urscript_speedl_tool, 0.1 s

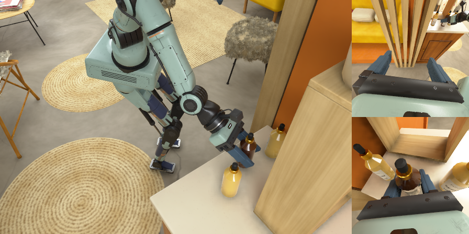R 193 612 430, 71 58 -41, -50 0 -87, 47. L 207 434 1065, 41 52 -75, -90 9 -43, 94. Camera 668, -2 72 69, 100 3 0

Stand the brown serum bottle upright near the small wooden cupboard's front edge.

speedl(in_tool([0.022, 0.002, -0.042, 0.00, 0.00, 0.00]), a=5) # right
rq_move(154) # right
speedl(in_tool([0.000, 0.000, 0.000, 0.00, 0.00, 0.00]), a=5) # left
rq_move(0) # left
